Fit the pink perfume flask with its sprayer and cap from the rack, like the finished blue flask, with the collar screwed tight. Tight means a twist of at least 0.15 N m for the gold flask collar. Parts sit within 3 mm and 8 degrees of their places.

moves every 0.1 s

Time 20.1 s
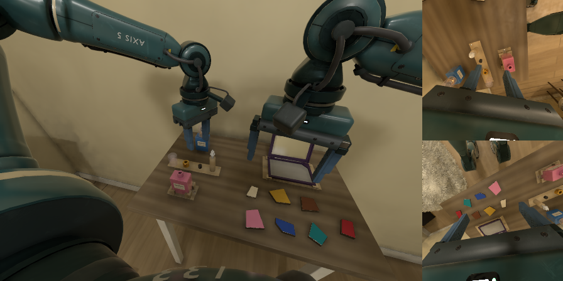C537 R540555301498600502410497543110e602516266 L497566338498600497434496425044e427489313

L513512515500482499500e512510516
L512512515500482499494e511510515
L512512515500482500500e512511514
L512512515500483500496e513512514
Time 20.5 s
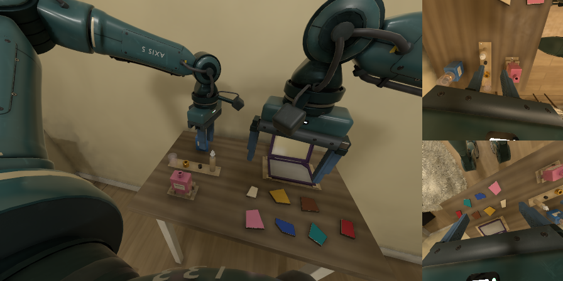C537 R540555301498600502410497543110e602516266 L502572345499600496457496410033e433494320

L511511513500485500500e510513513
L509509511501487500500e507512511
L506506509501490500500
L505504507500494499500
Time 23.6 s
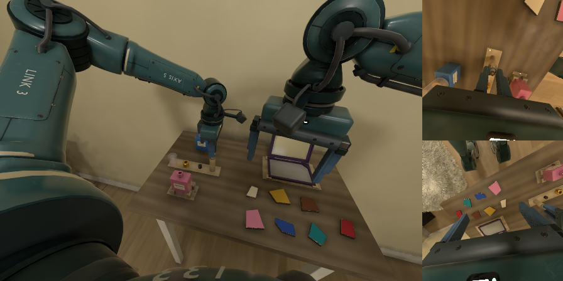C537 R540555301498600502410497543110e602516266 L507587350500600497475497403017e440502327

hold
L500500500500500500497
hold
L500500500500500500497
L500500500500500500497
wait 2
L500498500
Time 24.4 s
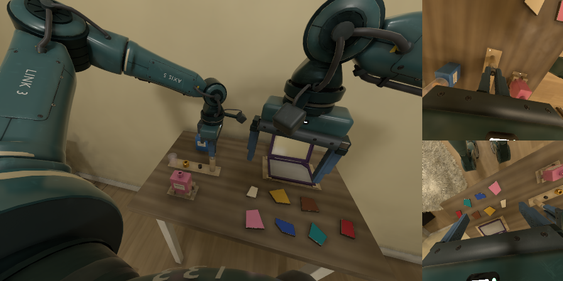C537 R540555301498600502410497543110e602516266 L507587350500600497475497403011e440502327

L500495500
L501490500
L501487500
L500485500
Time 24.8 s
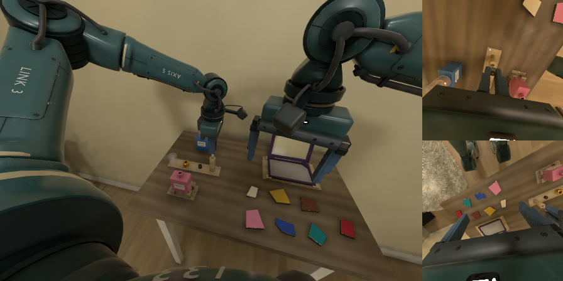C537 R540555301498600502410497543110e602516266 L507583350500600497475497403011e440500326

L499483499e495498497
L499481499e493502499
L500481500e493503500
L501481501
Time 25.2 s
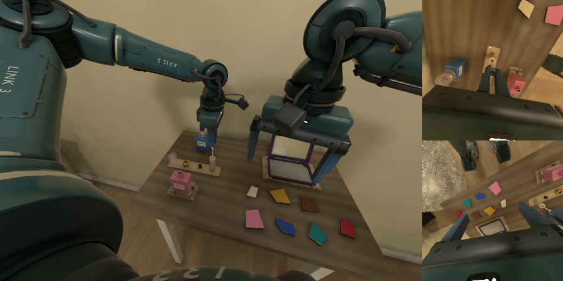C537 R540555301498600502410497543110e602516266 L507575350500600497475497403011e437500326

L500481501
L500481500
L500482500
L500484500
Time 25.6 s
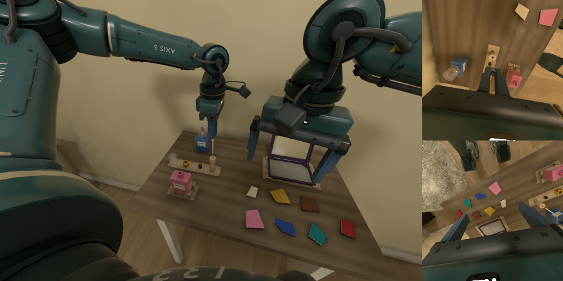C537 R540555301498600502410497543110e602516266 L507567350500600497475497403011e436498324

L500488500
L500491500
L500493500
L500496500
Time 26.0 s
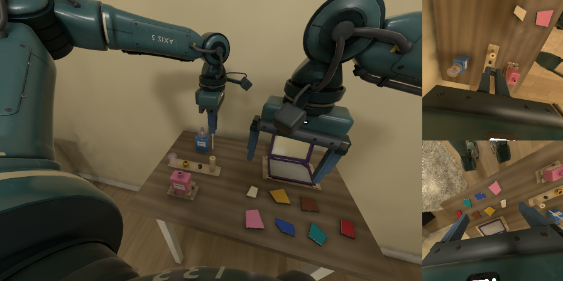C537 R540555301498600502410497543110e602516266 L507562350500600497475497403011e436496323

hold
hold
L497501497e496503501
L493501493
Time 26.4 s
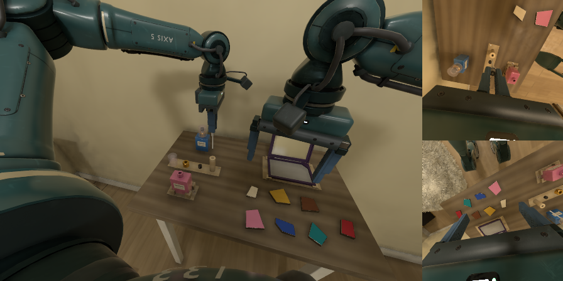C537 R540555301497600502410497543110e602516266 L506562350500600497475497403011e435497323

L489502490
L486502488
L481503485
L478504482
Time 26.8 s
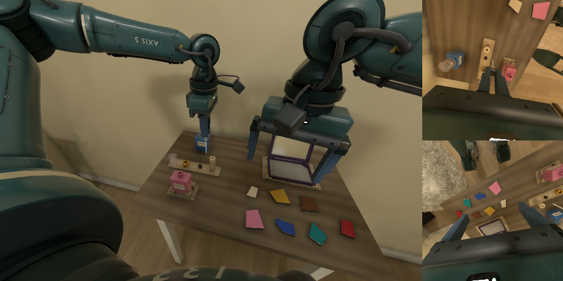C537 R540555301497600502410497543110e602516266 L500563344500600497475497403011e428498320

L477503480
L476503480
L477504480e474512491
L479504481
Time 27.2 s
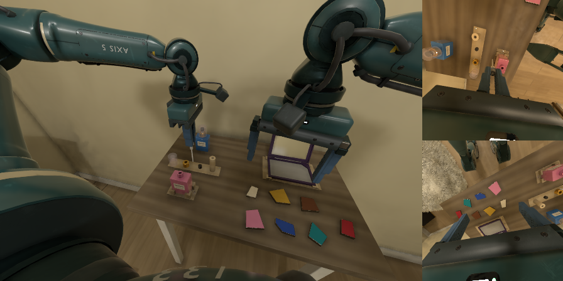C537 R540555301497600502410497543110e602516266 L490565336500600497475498403011e416501316

L481504483
L484503486
L488502490
L492501493
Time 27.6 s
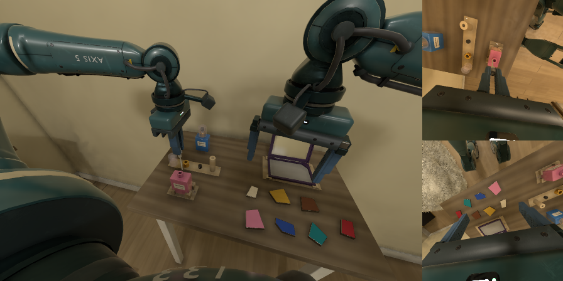C537 R540555301497600502410497543110e602516266 L483566329500600497475498403011e408506312

L496501497
hold
L500500500
hold
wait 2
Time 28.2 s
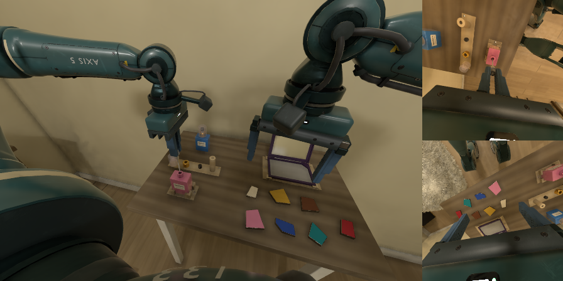C537 R540555301498600502410497543110e602516266 L481566329500600497475497403011e407506312

L500504500
L500508500
L500512500
L500514500
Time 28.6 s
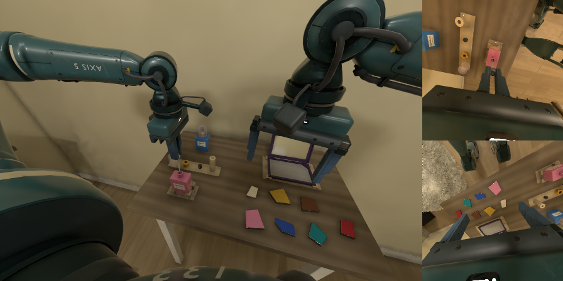C537 R540555301498600502410497543110e602516266 L481570329500600497475497403011e407507312

L499516499
L499516499
L500513500
L500509500
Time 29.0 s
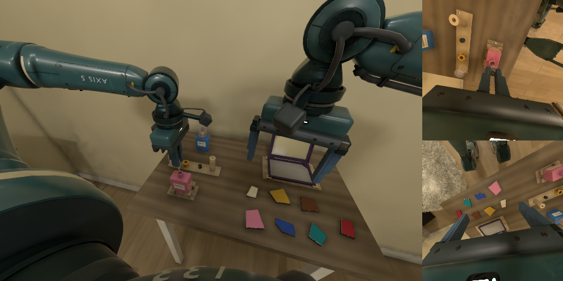C537 R540555301498600502410497543110e602516266 L481576328500600497475497403011e407509314

hold
L500501500
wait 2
L500501500
L500504500
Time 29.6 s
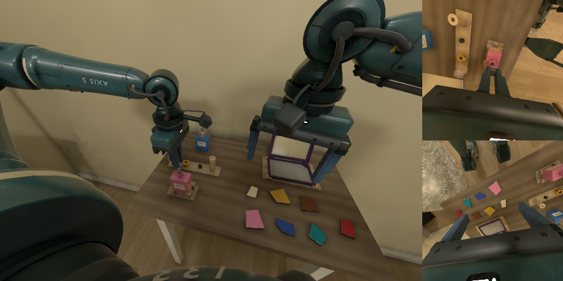C537 R540555301498600502410497543110e602516266 L481577328500600497475497403011e407509314

L500505500
L500505500
L500505500
L499506500
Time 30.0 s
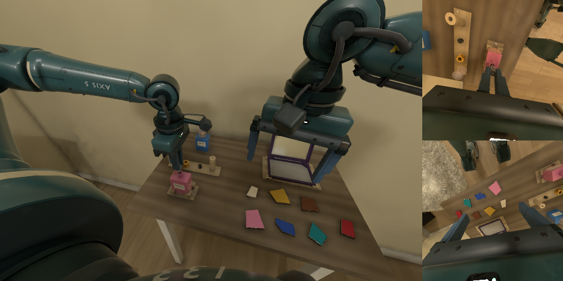C537 R540555301498600502410497543110e602516266 L481580328500600497475497403011e408509314

L499506500
L500505500
L500505500
L500505500
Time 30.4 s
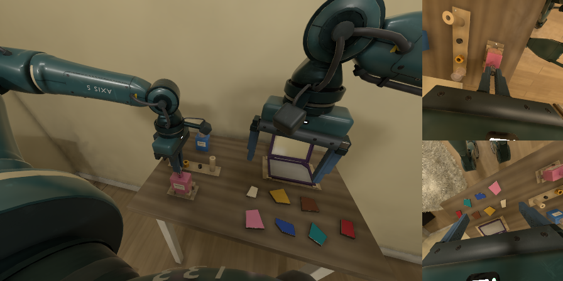C537 R540555301498600502410497543110e602516266 L481582328500600497475497403011e408510315

L500505500
L499505500e500504502
L499505500
L500506500
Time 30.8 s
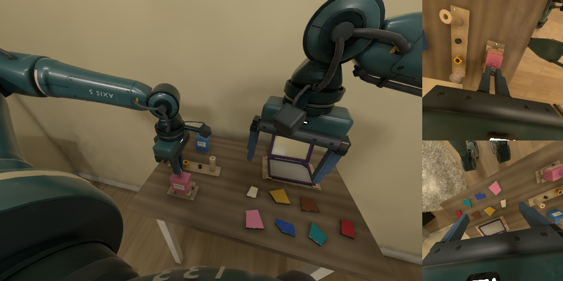C537 R540555301498600502410497543110e602516266 L481584328500600497475497403011e408511316

L500506500
L500505500
L501504500
hold
